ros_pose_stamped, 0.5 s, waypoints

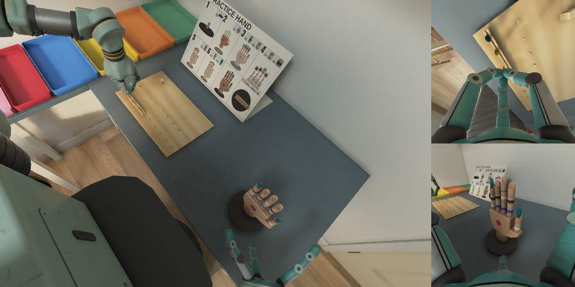R 357 -145 164, 76 64 0, 56 -66 -50, 142, tips 0 -109 127, 96 55 129, -96 55 129. L 350 505 84, 0 1 -100, 100 -1 0, 0, tips 0 9 146, 6 -4 146, -6 -4 146. Base. Camera 199 -54 690, 38 29 -88, 75 -65 11
right_pose: {position: {x: 0.3566, y: -0.1448, z: 0.1641}, orientation: {x: -0.705, y: -0.063, z: -0.578, w: 0.406}}
right_gripper: {position: 0.1421}
right_thumb: {thumb_x: 0.0000, thumb_y: -0.1091, thumb_z: 0.1274}
right_index: {index_x: 0.0956, index_y: 0.0553, index_z: 0.1286}
right_middle: {middle_x: -0.0956, middle_y: 0.0553, middle_z: 0.1286}
left_pose: {position: {x: 0.3500, y: 0.5050, z: 0.0845}, orientation: {x: -0.709, y: -0.705, z: -0.003, w: 0.002}}
left_gripper: {position: 0.0000}
left_thumb: {thumb_x: 0.0000, thumb_y: 0.0090, thumb_z: 0.1462}
left_index: {index_x: 0.0065, index_y: -0.0039, index_z: 0.1461}
left_middle: {middle_x: -0.0062, middle_y: -0.0039, middle_z: 0.1463}
base: {forward: 0.0000, left: 0.0000, turn_left: 0.000}

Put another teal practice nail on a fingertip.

right_pose: {position: {x: 0.3565, y: -0.1449, z: 0.1642}, orientation: {x: -0.705, y: -0.063, z: -0.579, w: 0.406}}
right_thumb: {thumb_x: 0.0000, thumb_y: -0.1092, thumb_z: 0.1273}
right_index: {index_x: 0.0953, index_y: 0.0550, index_z: 0.1289}
right_middle: {middle_x: -0.0953, middle_y: 0.0550, middle_z: 0.1289}
left_pose: {position: {x: 0.3535, y: 0.4699, z: 0.1620}, orientation: {x: -0.709, y: -0.705, z: -0.002, w: 0.003}}
left_thumb: {thumb_x: 0.0000, thumb_y: 0.0012, thumb_z: 0.1423}
left_index: {index_x: -0.0015, index_y: 0.0028, index_z: 0.1403}
left_middle: {middle_x: 0.0019, middle_y: 0.0030, middle_z: 0.1404}
base: {forward: -0.0001, left: 0.0001, turn_left: 0.000}
